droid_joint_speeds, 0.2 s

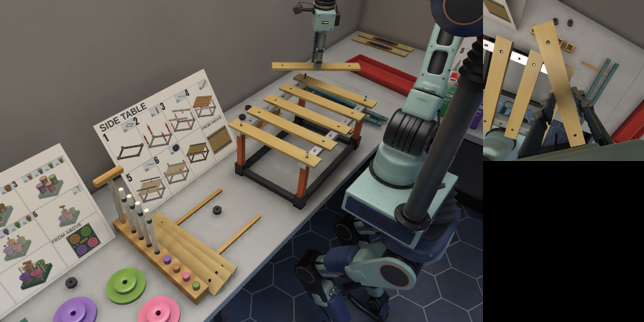R joints 86 35 95 99 -36 86 -27, 426 -145 270, 1 -1 -100, 65 -76 1, 40. Torso joints 276. Base. Camera -172 908 880, 49 -55 -67, -75 -67 0

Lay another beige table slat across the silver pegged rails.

[1.20, -0.52, 0.80, 0.72, 0.62, -0.39, 1.24, 0.78, 0.002, 0.000, 0.000, 0.00]
